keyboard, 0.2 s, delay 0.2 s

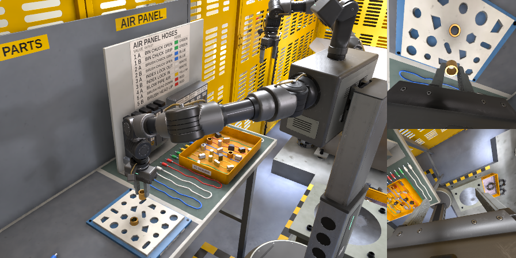R 427 569 1791, 0 100 0, 70 0 71, 110. L -177 832 955, 1 100 0, -91 1 42, 29. Base. Camera 936, 1 50 87, 100 -2 0

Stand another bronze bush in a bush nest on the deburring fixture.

L> a31 f12 s30 x28
